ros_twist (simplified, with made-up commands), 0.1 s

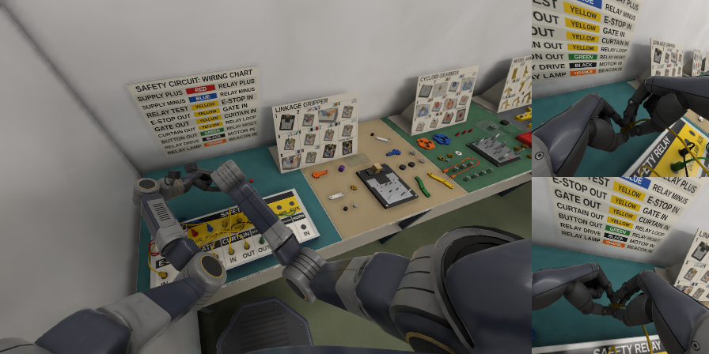R 549 65 137, 8 29 -95, 97 -26 0, 6, tips 15 36 125, 24 55 126, 6 58 127, -10 40 66, -21 39 60. L 557 81 119, -16 -75 -64, -98 21 0, 1, tips 15 -34 125, 16 -57 127, 7 -44 68, -10 -42 60, -22 -40 55. Base. Head -11 52. Camera 108 -14 708, 61 -12 -78, -19 -98 0

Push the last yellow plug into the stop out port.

right_twist: {linear: {x: 0.000, y: 0.000, z: 0.000}, angular: {x: 0.00, y: 0.00, z: 0.00}}
right_gripper: {position: 0.000}
right_thumb: {thumb_x: 0.000, thumb_y: 0.063, thumb_z: -0.017}
right_index: {index_x: -0.009, index_y: -0.006, index_z: -0.009}
right_middle: {middle_x: 0.000, middle_y: -0.026, middle_z: -0.016}
right_ring: {ring_x: 0.000, ring_y: 0.000, ring_z: 0.000}
right_little: {little_x: -0.003, little_y: 0.001, little_z: -0.010}
left_twist: {linear: {x: 0.000, y: 0.000, z: 0.000}, angular: {x: 0.00, y: 0.00, z: 0.00}}
left_gripper: {position: 0.000}
left_thumb: {thumb_x: 0.000, thumb_y: 0.000, thumb_z: 0.000}
left_index: {index_x: 0.000, index_y: 0.000, index_z: 0.000}
left_middle: {middle_x: 0.000, middle_y: 0.000, middle_z: 0.000}
left_ring: {ring_x: 0.000, ring_y: 0.000, ring_z: 0.000}
left_little: {little_x: 0.000, little_y: 0.000, little_z: 0.000}
cmd_vel: {linear: {x: 0.000, y: 0.000}, angular: {z: 0.00}}
head: {pan: 0.00, tilt: 0.00}
